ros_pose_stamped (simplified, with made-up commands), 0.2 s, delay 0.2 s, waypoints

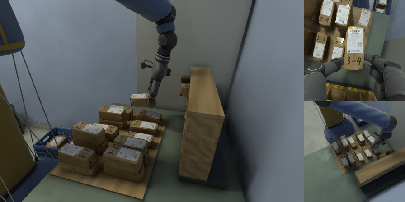R 853 94 160, -22 0 -98, -11 99 3, 48, tips 0 -37 176, 15 34 178, -15 35 178. Base. Camera 972 -593 503, -15 87 -47, 98 18 2
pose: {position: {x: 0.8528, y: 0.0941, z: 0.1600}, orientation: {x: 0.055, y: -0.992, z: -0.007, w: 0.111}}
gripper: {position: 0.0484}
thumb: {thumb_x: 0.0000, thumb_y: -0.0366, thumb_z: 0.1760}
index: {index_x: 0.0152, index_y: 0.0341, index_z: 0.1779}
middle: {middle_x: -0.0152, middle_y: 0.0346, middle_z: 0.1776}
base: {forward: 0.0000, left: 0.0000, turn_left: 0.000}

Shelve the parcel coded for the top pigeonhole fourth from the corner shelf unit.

pose: {position: {x: 0.8450, y: 0.0793, z: 0.1789}, orientation: {x: 0.205, y: -0.976, z: -0.005, w: 0.077}}
gripper: {position: 0.0339}
thumb: {thumb_x: 0.0000, thumb_y: -0.0188, thumb_z: 0.1712}
index: {index_x: 0.0152, index_y: 0.0213, index_z: 0.1743}
middle: {middle_x: -0.0152, middle_y: 0.0209, middle_z: 0.1743}
base: {forward: 0.0000, left: -0.0001, turn_left: -0.001}
